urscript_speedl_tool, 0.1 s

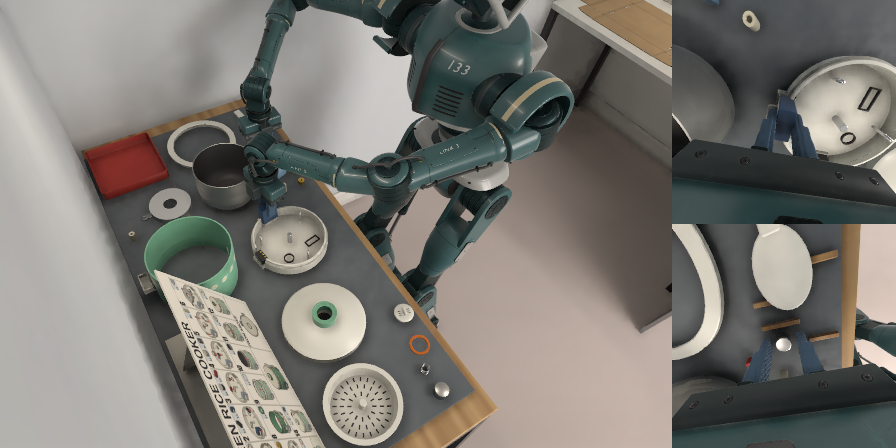R -166 1020 1050, 0 100 0, 85 0 52, 34. L -128 981 793, 0 100 0, 66 0 -75, 21. Base. Camera 1046, 4 79 61, 100 -5 0

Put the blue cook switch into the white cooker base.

speedl(in_tool([0.000, 0.000, 0.000, 0.00, 0.00, 0.00]), a=5) # right
rq_move(176) # right
speedl(in_tool([0.003, 0.005, 0.012, 0.00, 0.00, 0.00]), a=5) # left
rq_move(255) # left
set_base([0.000, 0.000, 0.00])
